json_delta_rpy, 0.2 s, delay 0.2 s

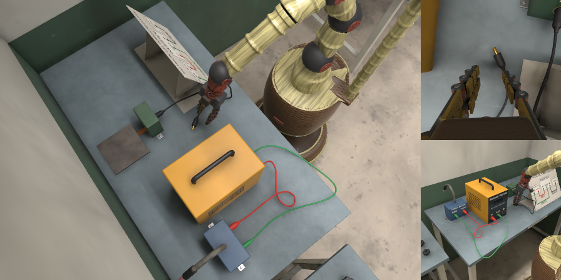R 508 -197 903, 24 -11 -96, -1 -99 11, 44. Base. Camera 883 223 2136, -23 -25 -94, -66 75 -4

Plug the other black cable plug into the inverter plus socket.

{"arm": {"position": {"x": 7.3, "y": -8.9, "z": -9.6}, "rotation": {"roll": 0.1, "pitch": -0.2, "yaw": 4.6}}}
